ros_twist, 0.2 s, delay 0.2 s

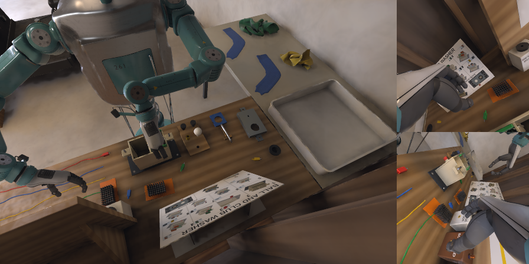R 489 -366 154, 34 -4 -94, 16 99 2, 77, tips 15 1 124, 21 93 126, 5 92 125. L 511 -14 256, 1 3 -100, -100 -9 -1, 28, tips 15 -25 124, 21 -68 125, 4 -69 125. Base. Camera 831 3 863, -47 21 -86, 40 92 0

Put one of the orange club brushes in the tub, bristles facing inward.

right_twist: {linear: {x: 0.010, y: 0.124, z: -0.036}, angular: {x: -0.01, y: 0.55, z: 0.21}}
right_gripper: {position: 0.077}
right_thumb: {thumb_x: 0.000, thumb_y: 0.000, thumb_z: 0.000}
right_index: {index_x: 0.000, index_y: 0.000, index_z: 0.000}
right_middle: {middle_x: 0.000, middle_y: 0.000, middle_z: 0.000}
left_twist: {linear: {x: 0.000, y: 0.000, z: 0.000}, angular: {x: 0.00, y: 0.00, z: 0.00}}
left_gripper: {position: 0.028}
left_thumb: {thumb_x: 0.000, thumb_y: 0.000, thumb_z: 0.000}
left_index: {index_x: 0.000, index_y: 0.000, index_z: 0.000}
left_middle: {middle_x: 0.000, middle_y: 0.000, middle_z: 0.000}
cmd_vel: {linear: {x: 0.000, y: 0.000}, angular: {z: 0.00}}
